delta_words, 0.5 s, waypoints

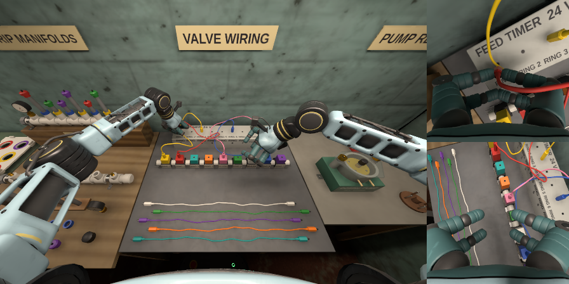R 114 399 307, -56 81 15, 25 0 97, 37, tips 19 -27 112, 19 27 111, -19 27 111, -19 -26 111. L -172 493 501, 12 96 24, 89 0 -45, 5, tips 19 11 107, 19 -11 108, -19 -4 107, -19 5 106. Base. Head 0 49. Camera 590, 0 75 66, 100 0 0

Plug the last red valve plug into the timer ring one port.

R right 0 tipaway 0 close 1t500500500i500501500m500500500r500500500 L left 10 down 10 away 2 tipaway 0 close 5t500484485i500523474m500521476r500479477 B500500500
